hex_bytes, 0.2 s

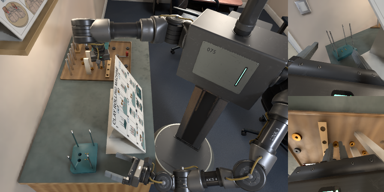R -216 867 952, -4 99 12, -96 0 -29, 19. L -69 799 297, -95 0 30, 26 50 83, 110. Base. Camera 920, 5 77 64, 100 -7 0

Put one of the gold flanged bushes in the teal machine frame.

7C5806621800800800FFF800800800800800800000800800800
